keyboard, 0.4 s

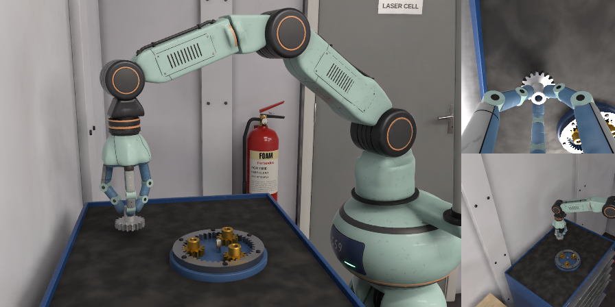R -202 300 859, 1 100 0, 98 -1 -19, 16, tips 0 -16 147, 15 9 147, -13 8 146. Base. Camera 364, 0 22 98, 100 0 0

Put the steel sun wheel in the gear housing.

> d64 r26 s36 e1 x15 thumb 0 1 -1 index -3 -1 -1 middle 3 0 -1
